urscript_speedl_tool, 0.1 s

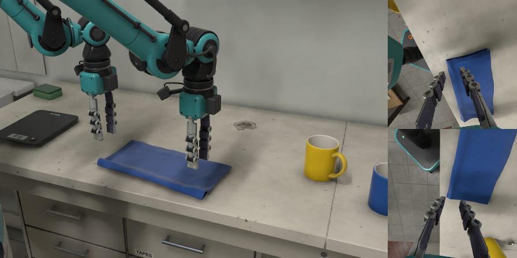R 9 475 854, 0 100 0, 51 0 86, 38. L -233 475 997, 0 100 0, 51 0 86, 38. Camera 582, 0 43 90, 100 1 0

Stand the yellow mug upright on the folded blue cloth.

speedl(in_tool([-0.047, 0.055, -0.007, -0.02, -0.13, -0.09]), a=5) # right
rq_move(136) # right
speedl(in_tool([0.031, 0.009, -0.062, 0.00, 0.00, 0.00]), a=5) # left
rq_move(171) # left
